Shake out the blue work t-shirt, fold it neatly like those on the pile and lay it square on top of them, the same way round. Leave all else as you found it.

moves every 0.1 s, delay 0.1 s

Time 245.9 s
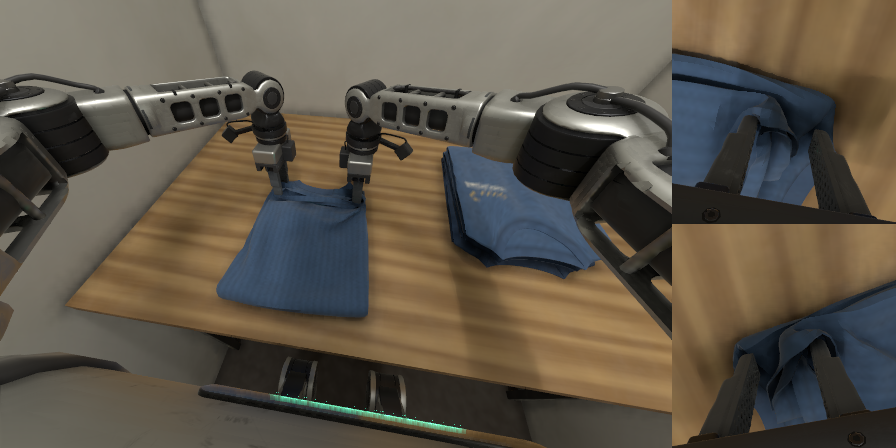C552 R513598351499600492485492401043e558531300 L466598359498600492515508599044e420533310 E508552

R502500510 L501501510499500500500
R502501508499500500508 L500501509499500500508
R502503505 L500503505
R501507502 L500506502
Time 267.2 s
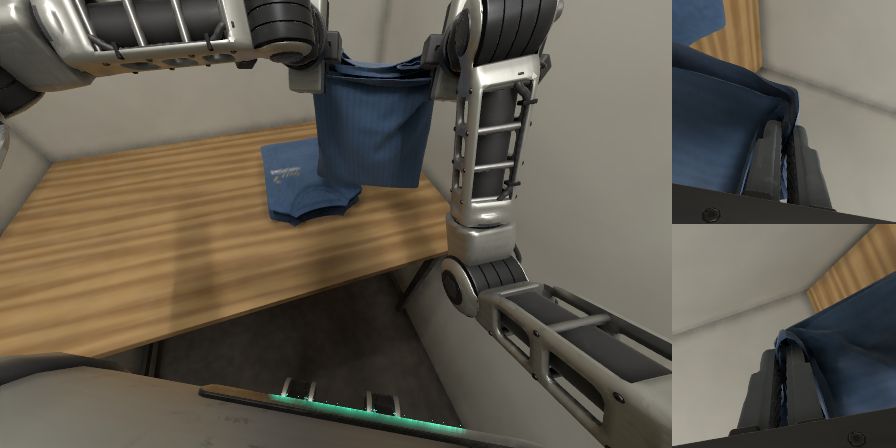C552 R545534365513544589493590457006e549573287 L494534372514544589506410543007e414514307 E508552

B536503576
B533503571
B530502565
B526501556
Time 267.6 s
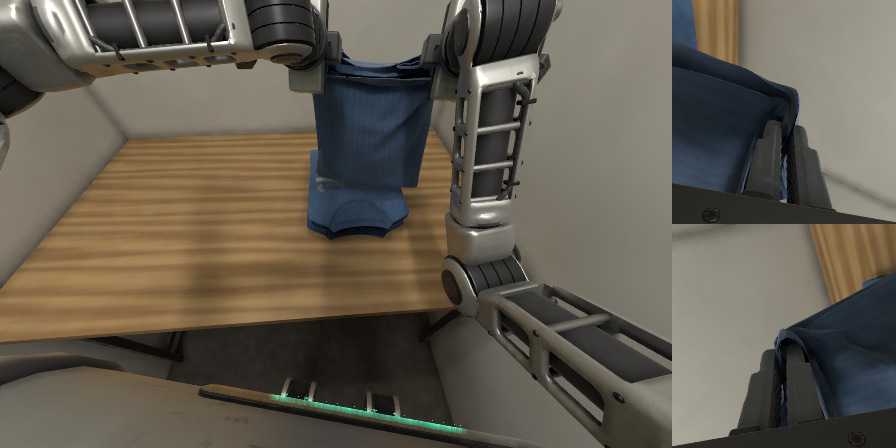C552 R545535365513544589493590456006e550573285 L494535372513543589506410543007e415514307 E508552

R501500499 L501499499 B522501546
R501500499 L501500499 B517501535
L501499499 B511500524
R502499498 B505500511
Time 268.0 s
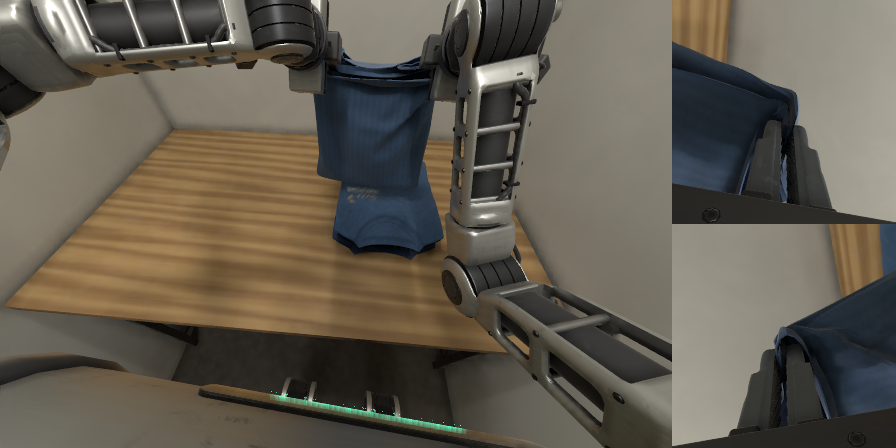C552 R545535365513544589493590457006e551573283 L494535372513543589506410543007e416514308 E508552

L502499499500500500500 B507500503
B516500499
B523500500
B519500500
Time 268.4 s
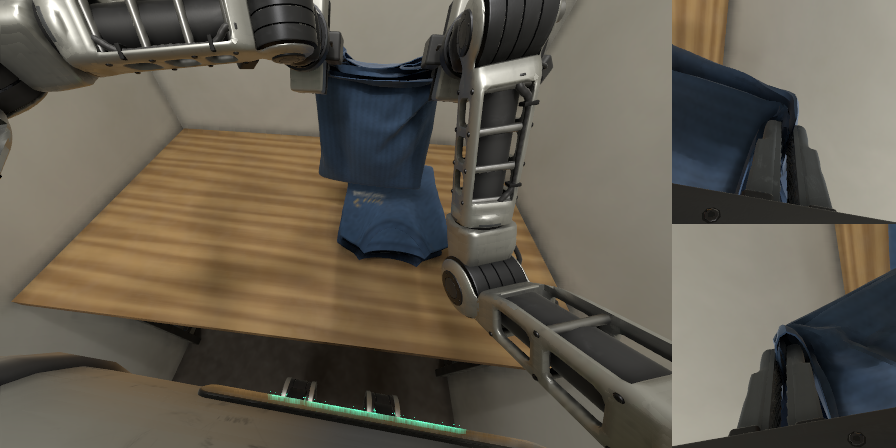C552 R545534365513544589493590457006e551573285 L495534372514543589506410543007e417514310 E508552

hold
hold
hold
hold
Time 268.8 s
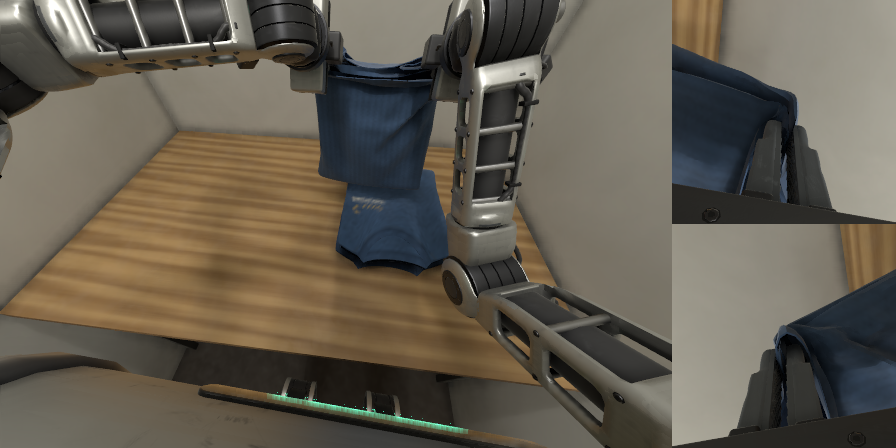C552 R545534365513544589493590457006e551573283 L495534372514543589506410543007e417514309 E508552

hold
hold
hold
L500500500
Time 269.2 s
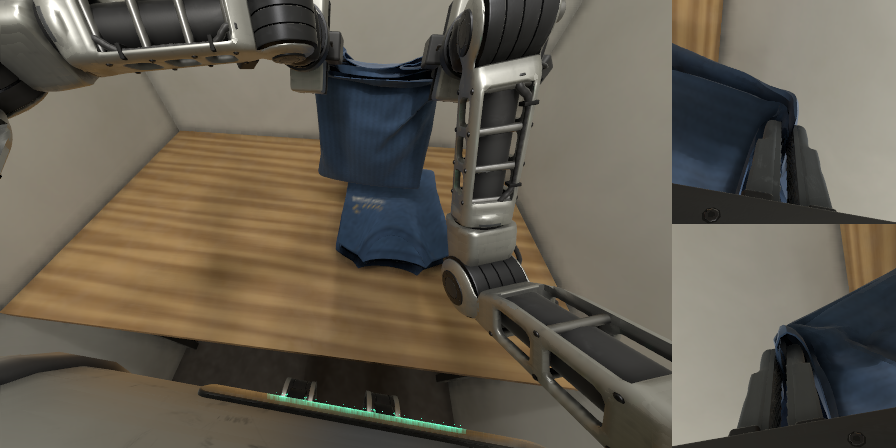C552 R545534365513544589493590457006e551573283 L495535372514543589506410543007e417514308 E508552

hold
hold
hold
hold
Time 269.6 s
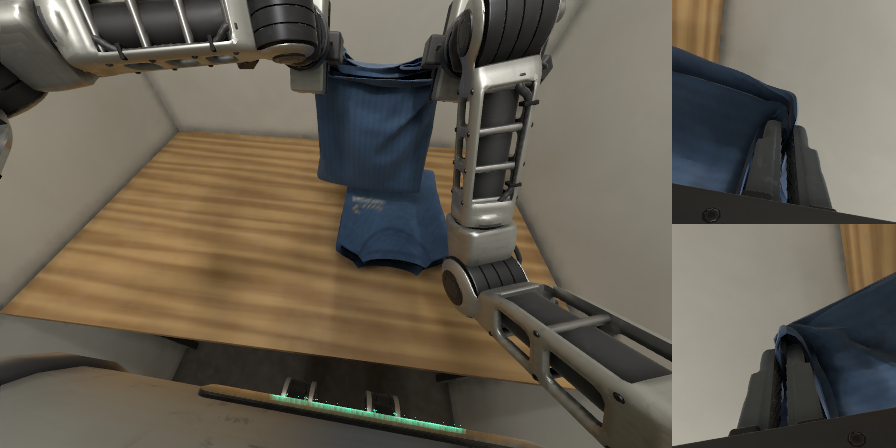C552 R545534365513544589493590457006e551573283 L495535372513543589506410543007e417514308 E508552

hold
hold
hold
hold
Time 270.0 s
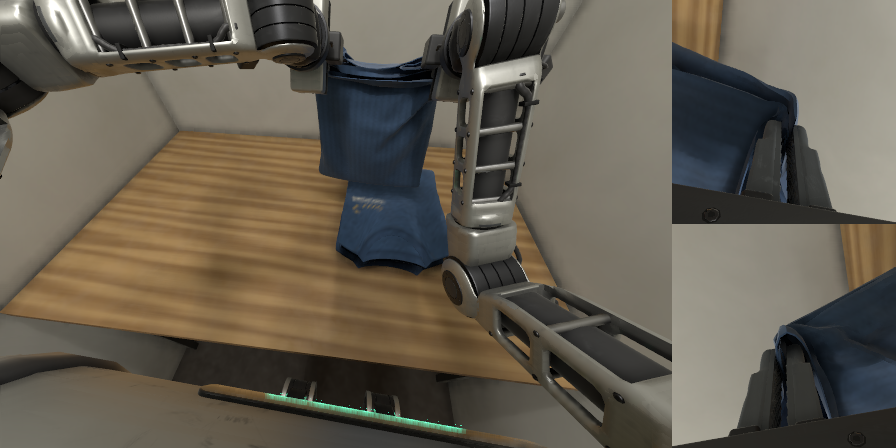C552 R545534365513544589493590457006e551573283 L495535372513543589506410543007e417514308 E508552

hold
hold
hold
hold
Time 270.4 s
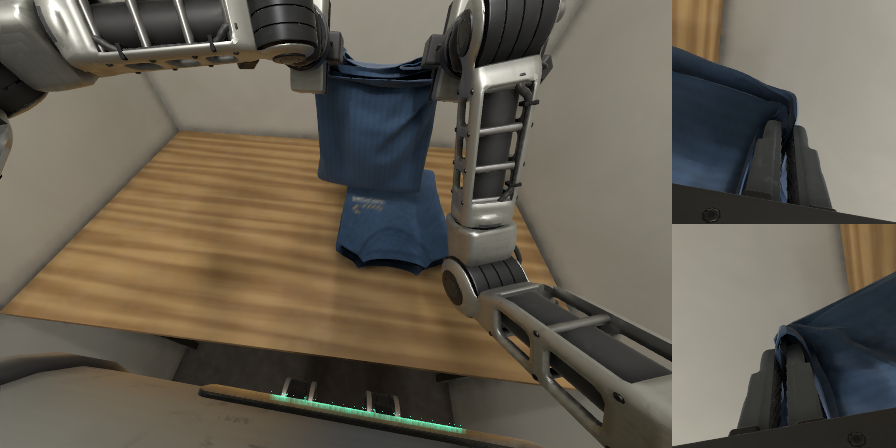C552 R545534365513544589493590457006e551573283 L495535372513543589506410543007e417514308 E508552

hold
hold
hold
hold
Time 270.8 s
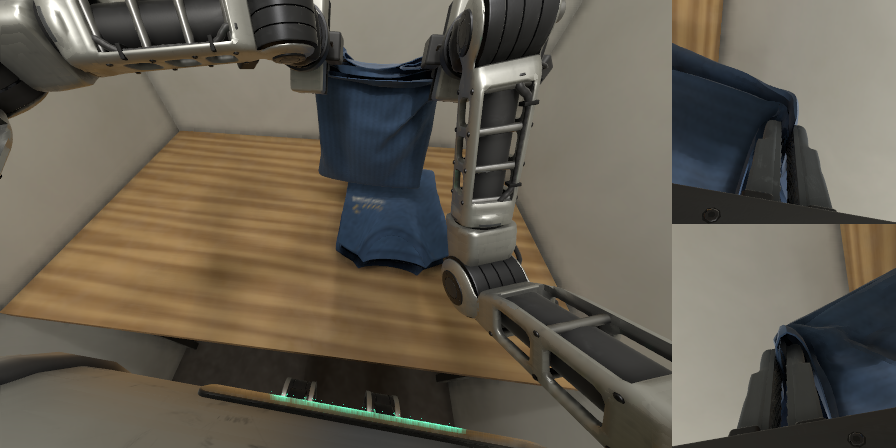C552 R545534365513544589493590457006e551573283 L495535372514543589506410543007e417514308 E508552

hold
hold
hold
hold
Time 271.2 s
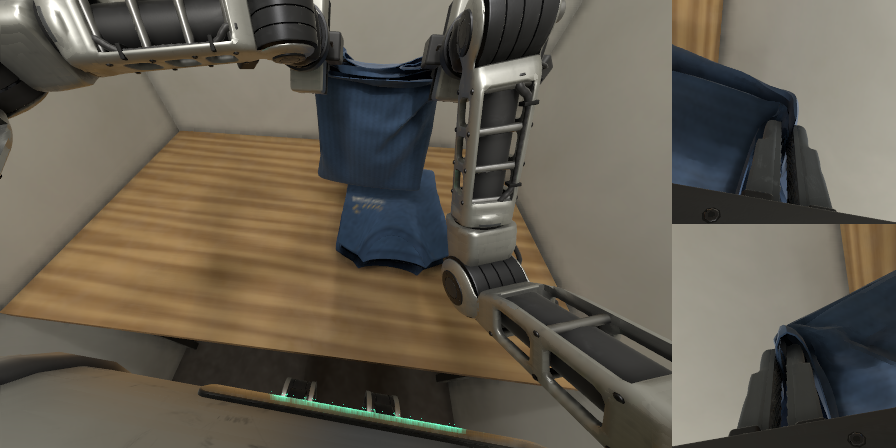C552 R545534365513544589493590457006e551573283 L495535372513543589506410543007e417514308 E508552

hold
hold
hold
hold
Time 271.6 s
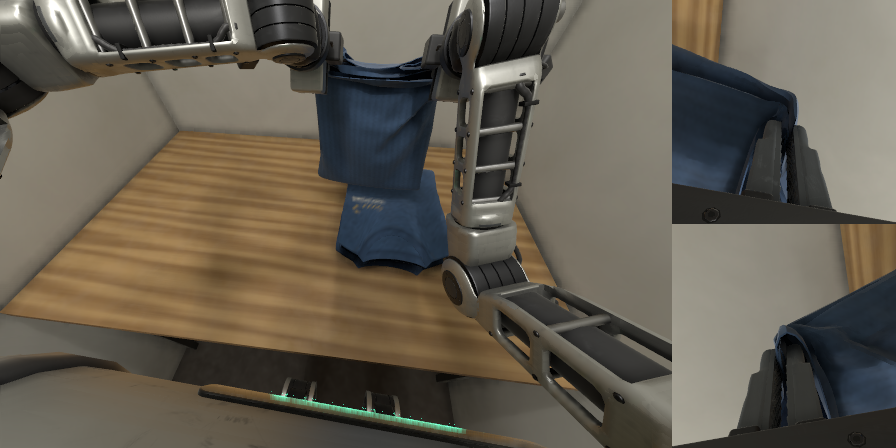C552 R545534365513544589493590457006e551573283 L495535372513543589506410543007e417514308 E508552

hold
R504500504 L504500503
R508500508 L508500506
R513500513501499500500 L512500511501499500500
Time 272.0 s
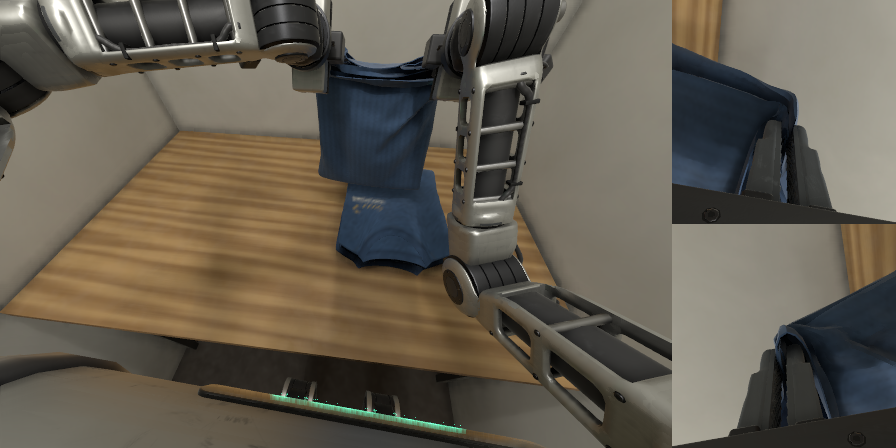C552 R547534367513544589493590457006e552573283 L496535374513543589506410543007e419514309 E508552

R516500516502499499500 L514499514502499500500
R517500518502499499500 L516500516
R516500519 L517501517501499500500
R516500519502499500500 L516501518502499499500
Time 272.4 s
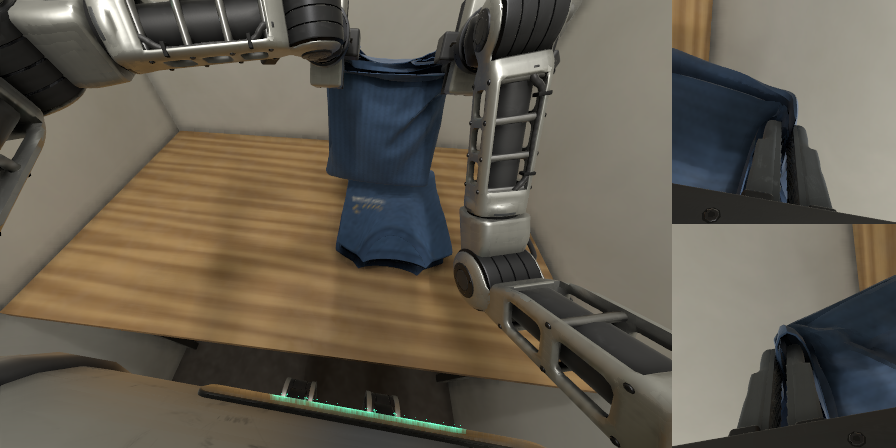C552 R553535374512542590494591458006e556571285 L503535380512542590506409542007e427515312 E508552

R515501519 L515500518502499499500
R515501520502499499500 L514500518
R514499520502499499500 L514500519502499500500
R513500520 L513501520
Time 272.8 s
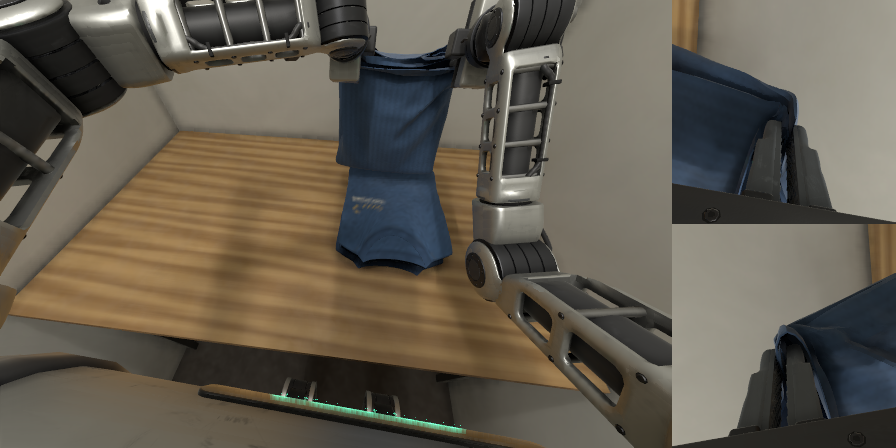C552 R560535383511540591495592460006e560568287 L509535388511540591505408539007e435516314 E508552

R512501520501499500500 L512501520
R511503521 L511502521501500500500
R511505521502500500500 L511504521e520501501
R511507521 L510506521501500499500
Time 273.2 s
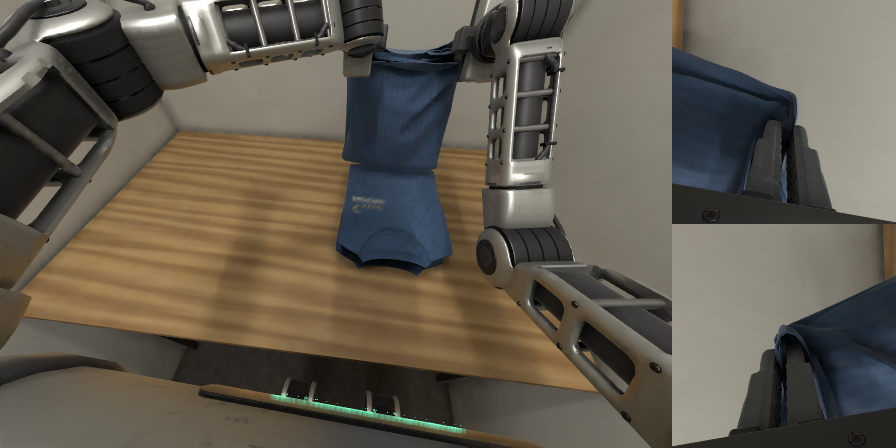C552 R564536391510539591495592461006e562565288 L513536396511539591505408539007e442517315 E508552

R510507520 L510507522
R509506520 L509509521501500500500
R508507520501500499500 L509509519501500500500
R506506515 L507507515
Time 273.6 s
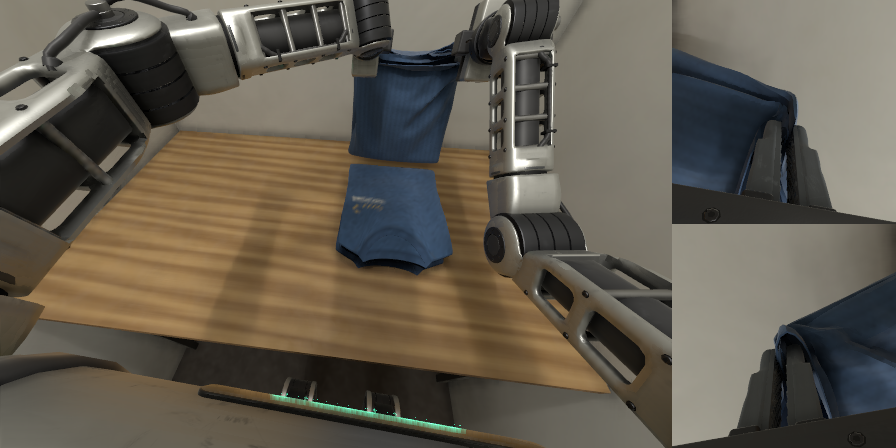C552 R568539401511538592496593462006e564560291 L518540406511538592505408538007e453520315 E508552

R503504509 L504504510
R501501504
hold
L500500500
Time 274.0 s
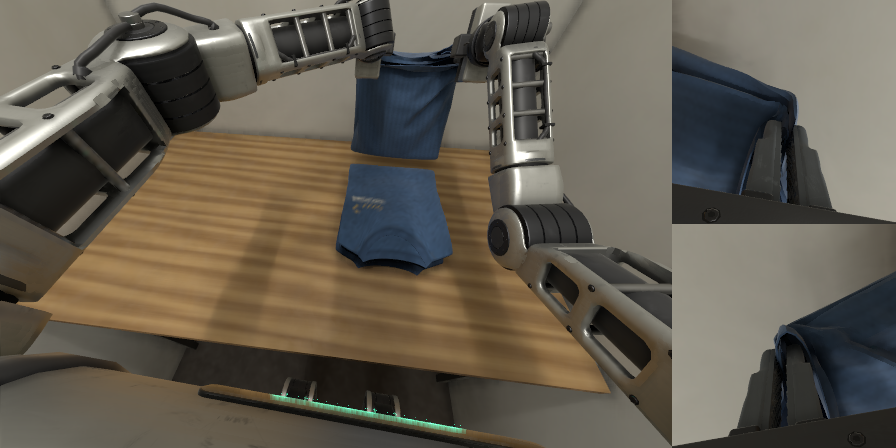C552 R569540403511538592496593463006e564559292 L519541409511538592505407538007e456521314 E508552

L500500500
hold
hold
hold
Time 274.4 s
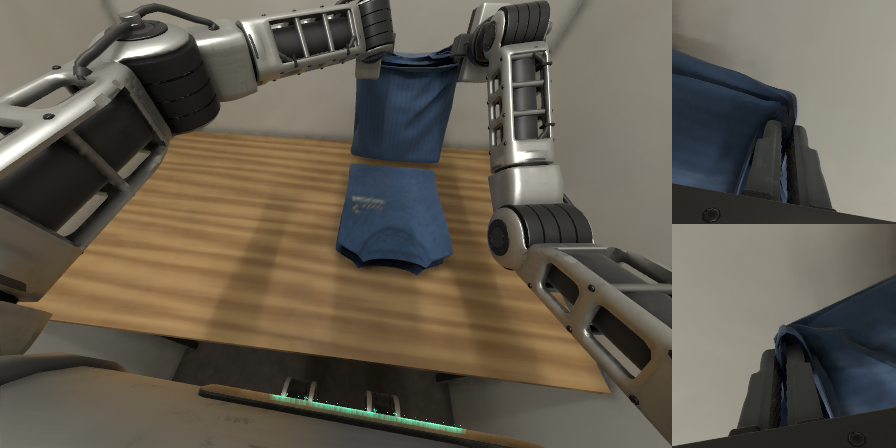C552 R569540403511538592496593463006e564559292 L519541409511538592505407537007e456521314 E508552

hold
hold
hold
hold
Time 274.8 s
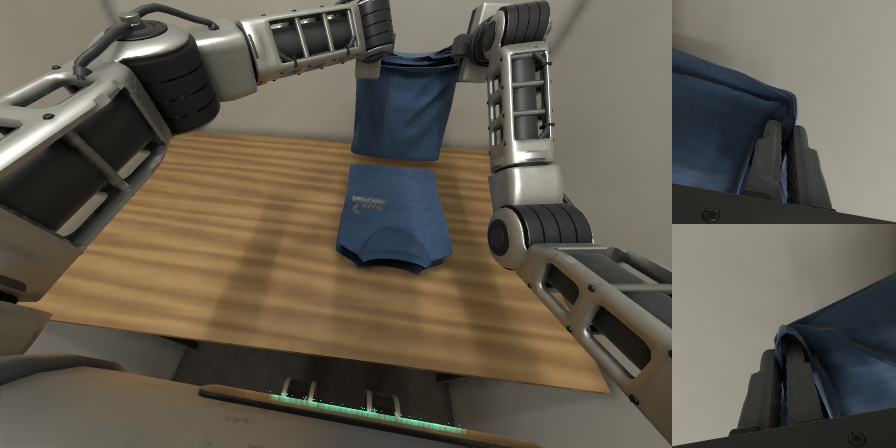C552 R569540403511538592496593463006e564559292 L519541409511538592505407537007e456521314 E508552

hold
hold
hold
hold
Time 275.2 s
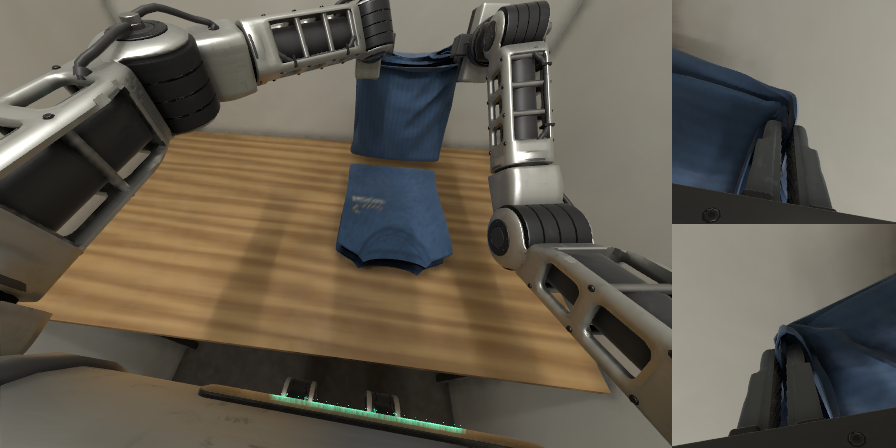C552 R569540403511538592496593463006e564559292 L519541409511538592505407537007e456521314 E508552

hold
R500504499 L500504499
R499509498e496507496 L500509498
R499515497 L499514496
R498518495 L498516494
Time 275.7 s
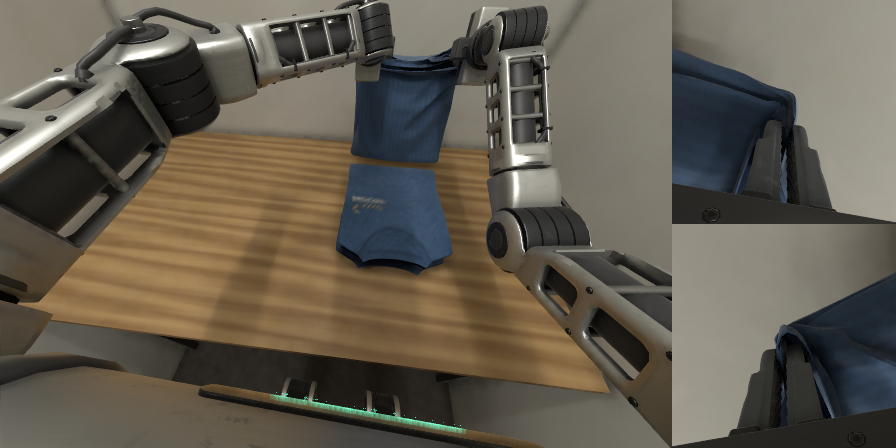C552 R569543403511538592496593463006e563561290 L519544408511538592505407538007e455523314 E508552

R499518491500500500500 L497518491
R498515489 L497516488
R498513486499500500500 L498513485499500500500
R498511483 L498511483
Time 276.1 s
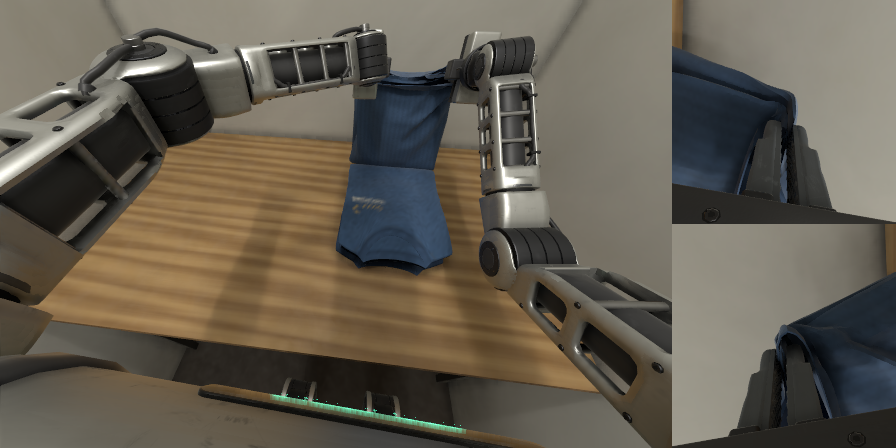C552 R568550399511538592496593462006e563568286 L518551404511538592505407538007e451526315 E508552

R498510482499500500500 L498510482499500500500
R498511482498500500500 L498510482498500500500e490499501
R498511482 L498510483
R498511483498500500500 L498510484499499500500
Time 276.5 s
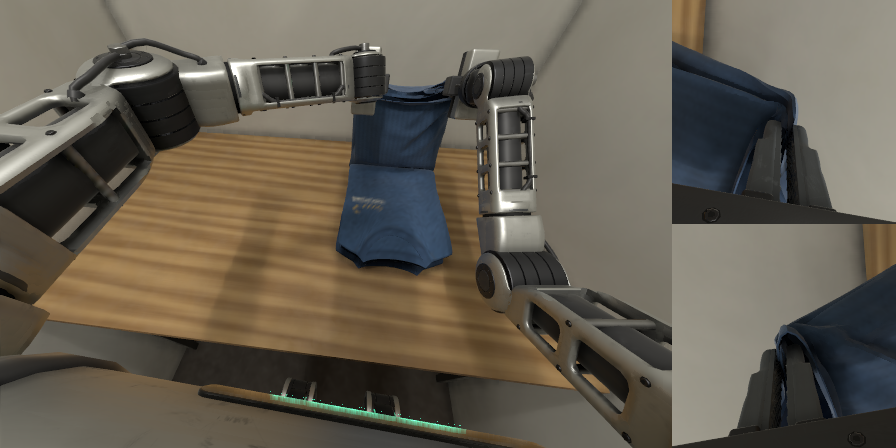C552 R567555391511540591496592460006e564575281 L517555397511540591505408540007e446526315 E508552

R497511483 L498512483498500500500
R498512484498500501500 L498513483498500500500
R498513484498500501500 L498513484498500500500
R499513484498500500500e497511486 L498513484498500500500
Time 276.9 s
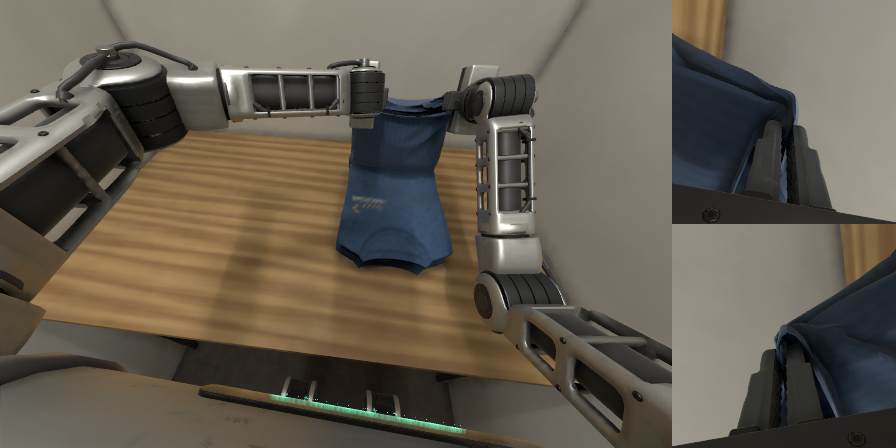C552 R567559384511542590495591458006e564580276 L517560389511542590505409542007e443528315 E508552

R499514484498500500500e496511486 L497513484498500500500
R498514484498500500500 L498513483498499500500
R498515484498500500500 L498513484498499500500
R498513485498500500500 L497512485498500500500
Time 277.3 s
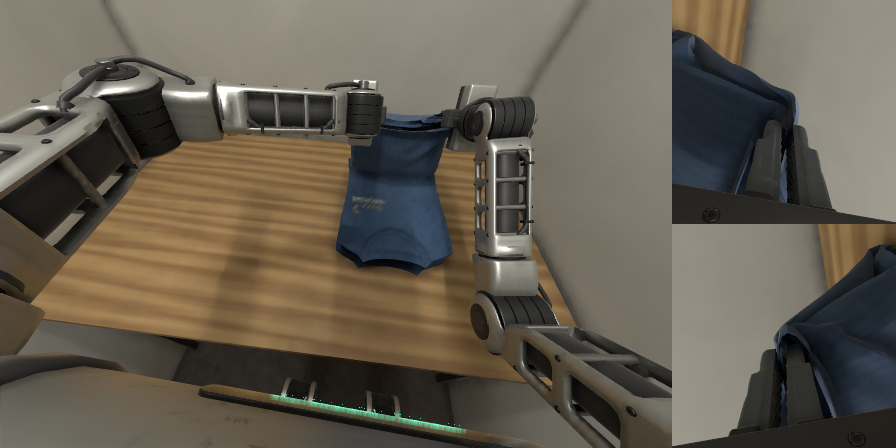C552 R566566377510545589495589455006e563585270 L516566382511545589505411544007e441531315 E508552

R499509488 L497510489498500500500
R499506492499500500500 L499506493
L501503497
hold
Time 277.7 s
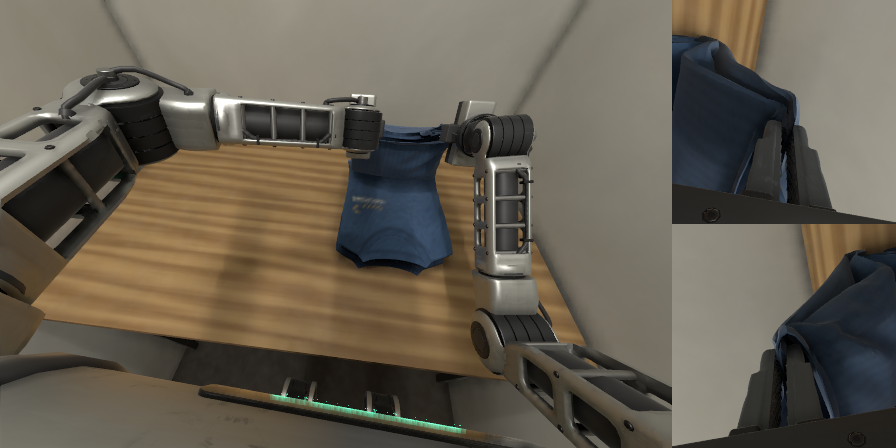C552 R565570373510547588494589454006e563587267 L515569378511546588505411546007e440532315 E508552

hold
hold
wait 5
R500503496499500500500 L499503496499500500500
R499506493 L499507493
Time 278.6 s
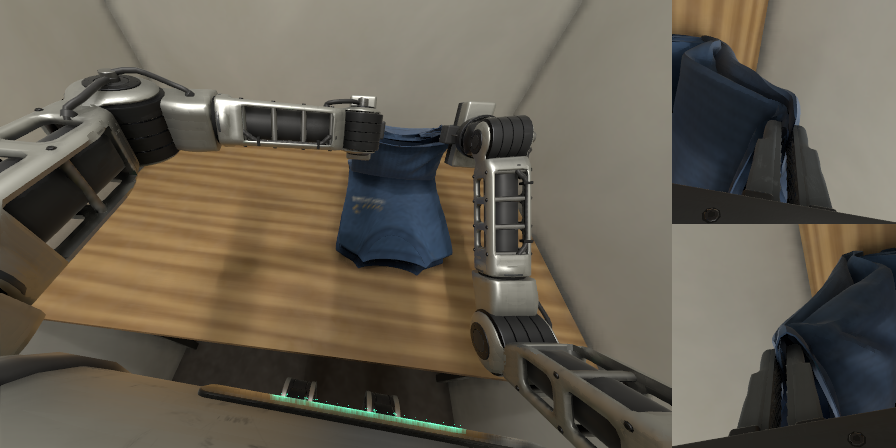C552 R565570372510547588494588453006e563588266 L515570378511547588505412547007e440532315 E508552

R498510489499500500500 L498511489499500500500
R498514486498500500500 L498514486498500500500
R498516485 L499516484
R499515485498500500500 L499516484498500500500
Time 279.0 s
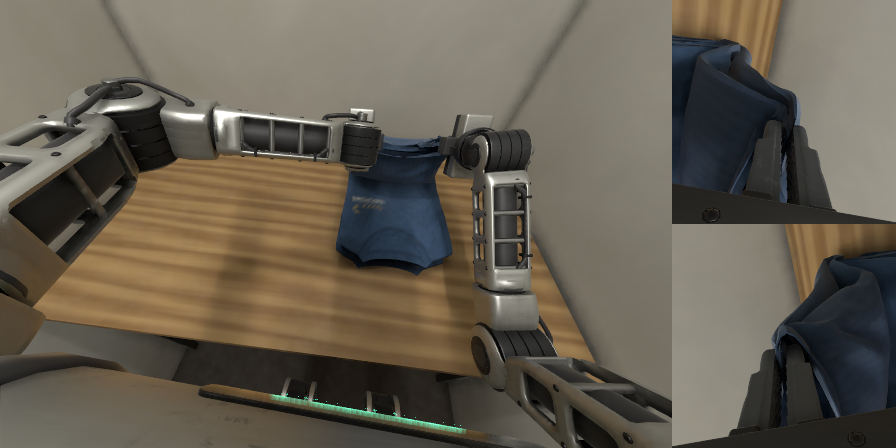C552 R565575367510549587494587451006e563591261 L515575372511549587506413548007e438535314 E508552

R499515485498500500500 L498516484498499501500
R498515485498500500500 L498516485498499501500
R497516485498500500500 L499516485498500500500e499505499
R497515485498500500500 L498516486498500500500e498504499
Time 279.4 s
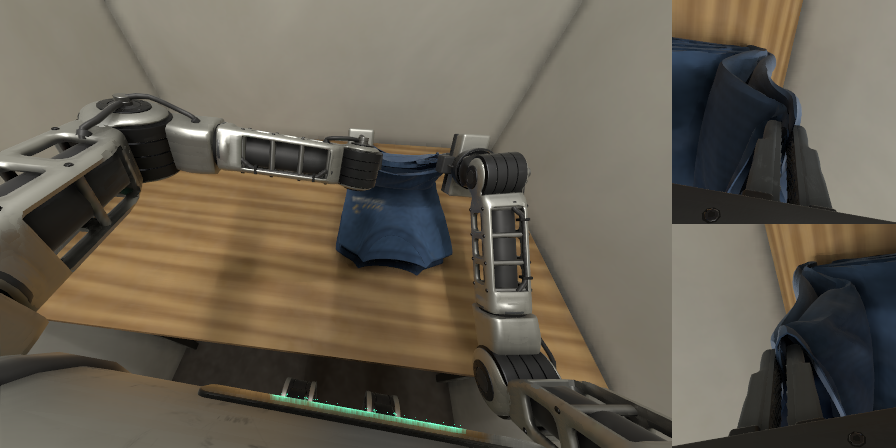C552 R564581361510551585494586449006e563594256 L514581366510551586506414550007e438538314 E508552

R498515485498500500500e496507483 L497515486498500500500
R499516486498500500500e496507484 L497516486497500500500
R499516486498500501500 L497515486
R499515485498500501500 L498516485498500500500
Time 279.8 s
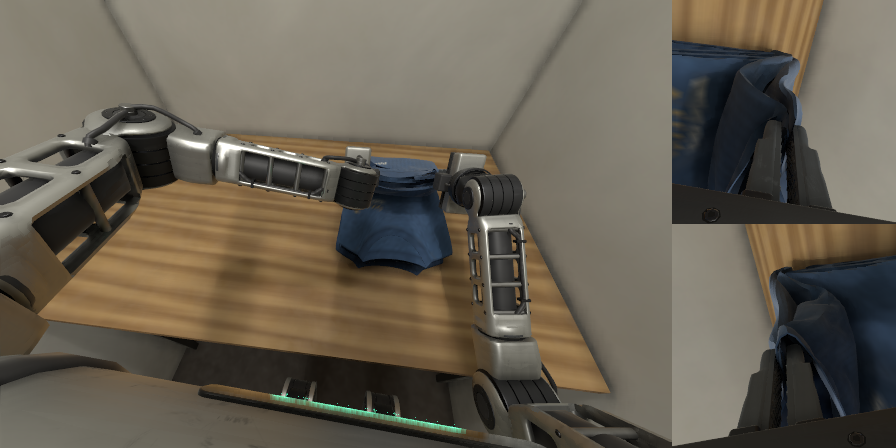C552 R563587355510553584494585447006e561596249 L513588360510553584506415553007e437540313 E508552

R499515485498500500500 L499516485498500501500
R499515485498500500500 L499516485497500501500
R498516485497500500500 L499515485497500500500
R498515484 L498515485
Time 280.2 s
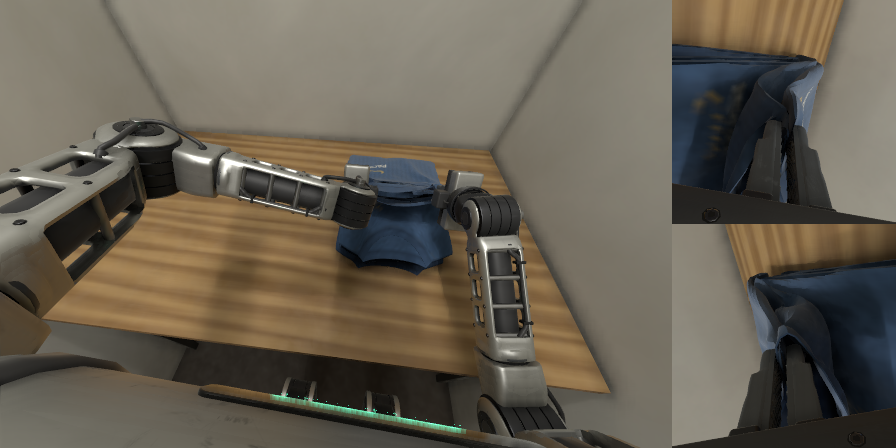C552 R563594348510556582493583445006e561598241 L512594354510556582507417556007e437544312 E508552

R497516484498500500500 L498515485498499500500
R497517484498500500500 L498516485497500500500
R498516485497500500500 L499516485
R498515486 L498515486498500500500
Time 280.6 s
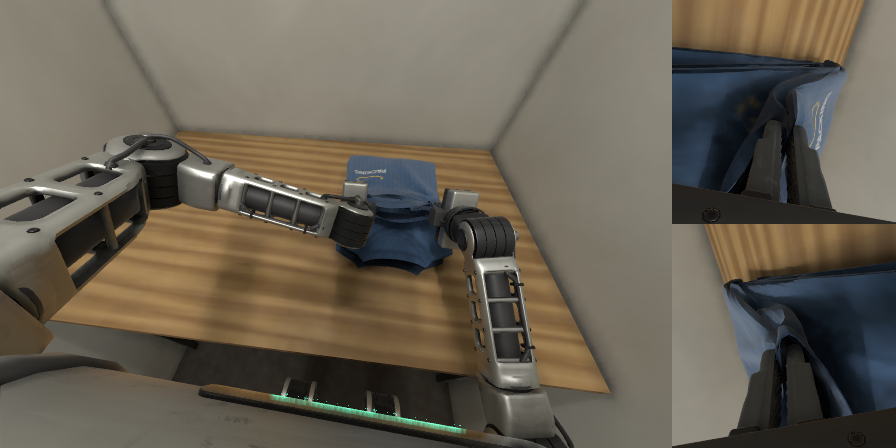C552 R561601342510558581493581442006e561600233 L511601348510559580507419558007e437548311 E508552

R499512489498499501500e497500487 L499512489e503504499
R500508493e497500491 L499507493
R500503497e499500496 L500503497499500500500
Re500500499
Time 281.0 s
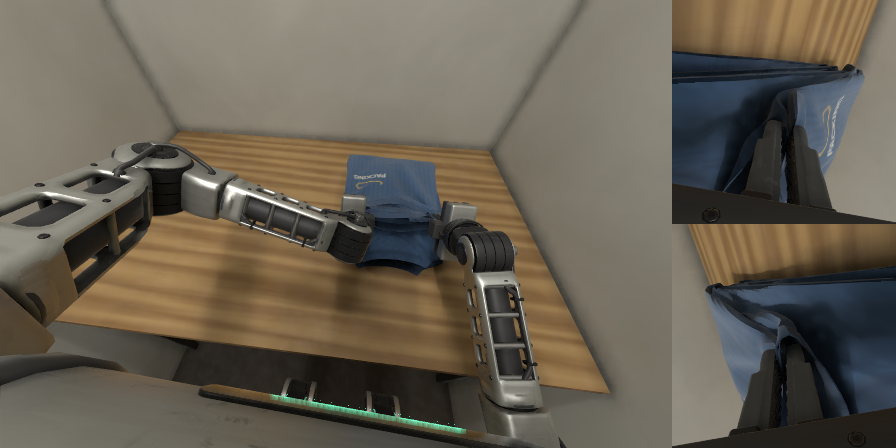C552 R561605338509560580493580440006e560600228 L511606344510559580507420559007e438551310 E508552

L500500500
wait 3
R500501498 L500502498
R500503496499500500500 L499503495
R500505494 L499505492499500500500
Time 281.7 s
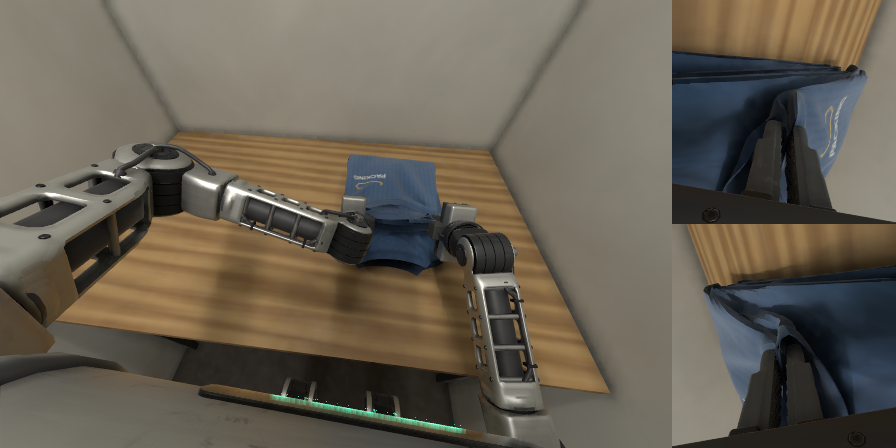C552 R561606337509560579493580440006e560600227 L511606343510560579507420560007e438551310 E508552

R500507493499500500500 L499507491498500501500
R499508492 L499508491
R499508491499500500500 L500508492
R499508491 L500508492
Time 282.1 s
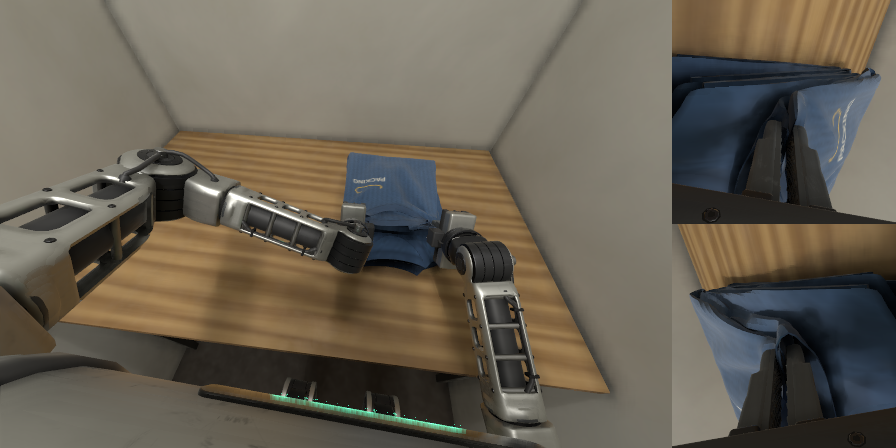C552 R561609334509561579493579439006e560600223 L511609339509561579508421561007e438553309 E508552

R500508492 L500508493
R501506494 L500506495
R501505496 L500504497
hold
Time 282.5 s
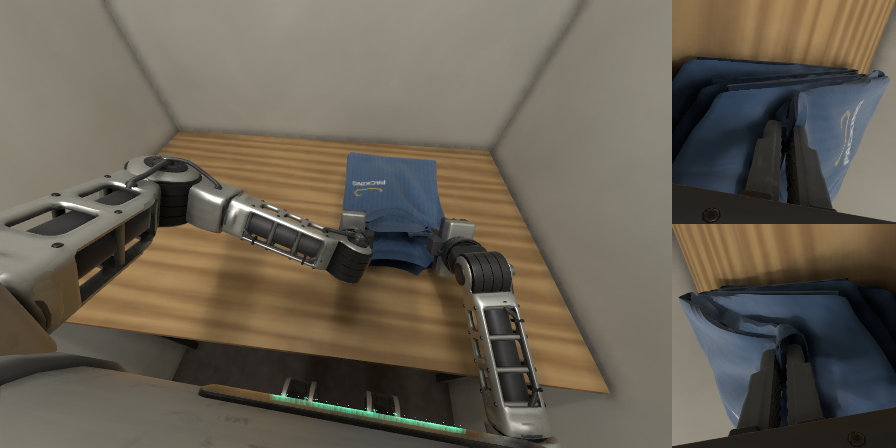C552 R561611332509561579493579439006e560600220 L511612338510561579508421560007e439555309 E508552

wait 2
L500502498
hold
R500502498
L499502497
R500501496 L499501495
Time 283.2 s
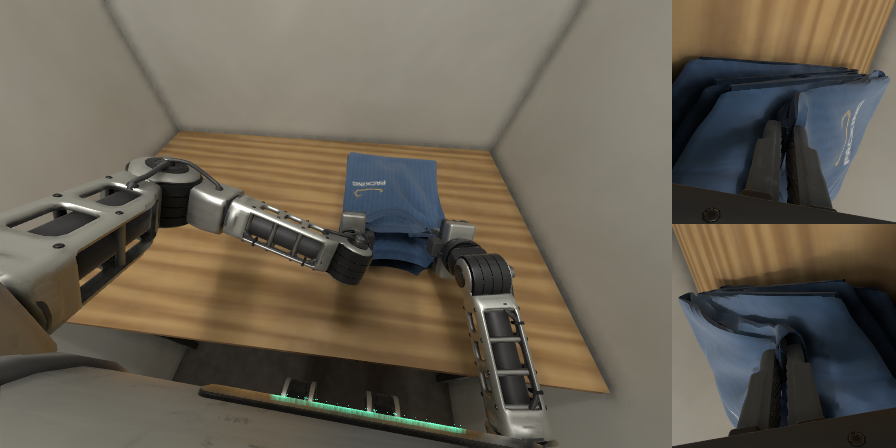C552 R561611331509561579493580440007e561600219 L511612337510560579507420560007e439555309 E508552

R500501495 L499501494
R500501494 L500500494
R500500494 L500500493
R500500495 L500500494
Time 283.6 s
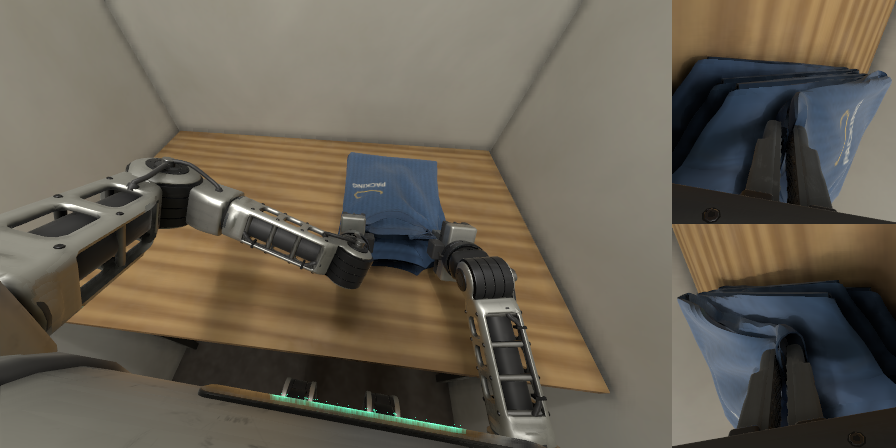C552 R561611329509561579493579440006e561600217 L511611335510561579508421560007e439556308 E508552

R500500496 L500500496
hold
L500501499
L500501499
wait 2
